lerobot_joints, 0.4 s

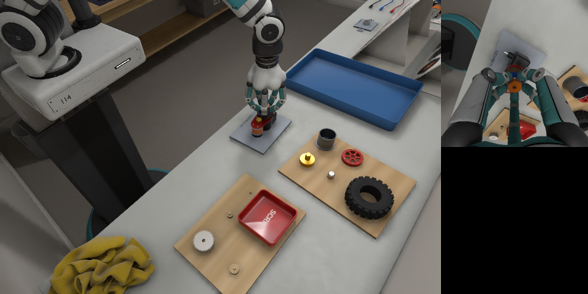R joints -38 43 96 0 41 63, 506 347 99, 0 0 -100, 91 -43 0, 27, tips 0 -21 147, 21 -7 147, 13 18 147, -13 18 147, -21 -7 147. Torso joints 780. Camera 849 -212 680, -46 46 -76, 78 62 -9
{"j1.pos": -37.8, "j2.pos": 42.6, "j3.pos": 96.2, "j4.pos": 0.0, "j5.pos": 41.2, "j6.pos": 62.9, "grip.pos": 17, "thumb_x.pos": 0.0, "thumb_y.pos": -20.6, "thumb_z.pos": 146.7, "index_x.pos": 21.4, "index_y.pos": -7.2, "index_z.pos": 146.6, "middle_x.pos": 13.2, "middle_y.pos": 17.9, "middle_z.pos": 146.8, "ring_x.pos": -13.2, "ring_y.pos": 18.0, "ring_z.pos": 146.9, "little_x.pos": -21.0, "little_y.pos": -6.7, "little_z.pos": 146.8, "t1.pos": 780.0}

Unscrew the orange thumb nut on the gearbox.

{"j1.pos": -37.8, "j2.pos": 42.6, "j3.pos": 96.2, "j4.pos": -0.1, "j5.pos": 41.3, "j6.pos": 57.0, "grip.pos": 5, "thumb_x.pos": 0.0, "thumb_y.pos": -17.0, "thumb_z.pos": 146.4, "index_x.pos": 18.0, "index_y.pos": -6.2, "index_z.pos": 145.9, "middle_x.pos": 10.9, "middle_y.pos": 15.2, "middle_z.pos": 146.1, "ring_x.pos": -10.9, "ring_y.pos": 14.3, "ring_z.pos": 146.2, "little_x.pos": -17.0, "little_y.pos": -5.8, "little_z.pos": 146.1, "t1.pos": 780.0}
